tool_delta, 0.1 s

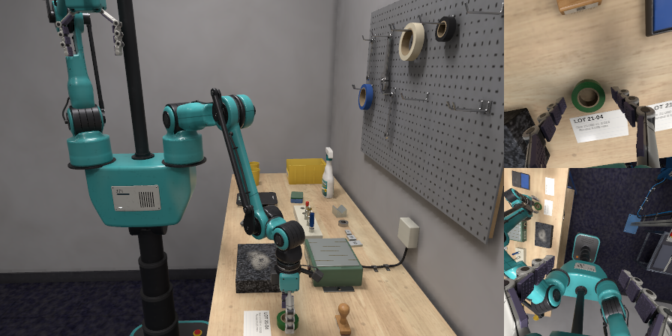R -410 -35 911, 0 100 0, -100 0 -1, 116. L 88 678 779, 0 100 1, 1 1 -100, 88. Camera 704, -1 29 96, 100 2 0

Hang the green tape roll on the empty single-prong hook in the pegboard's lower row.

R499500500500500500500 L500499503499500500500
